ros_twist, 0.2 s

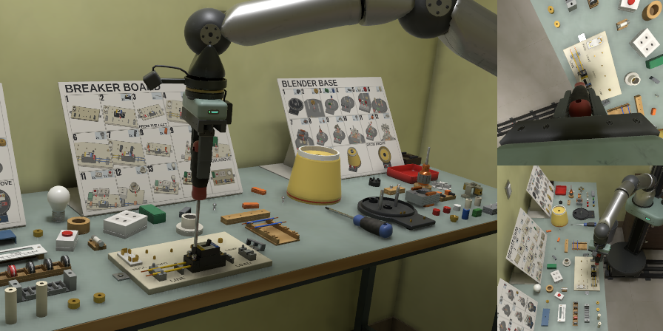R 733 95 202, -1 0 -100, 40 -92 0, 32. Camera 601 1122 500, 5 -96 -27, -99 -7 9

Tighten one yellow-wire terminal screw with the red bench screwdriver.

twist: {linear: {x: 0.000, y: 0.000, z: -0.003}, angular: {x: 0.00, y: 0.00, z: 0.00}}
gripper: {position: 0.000}
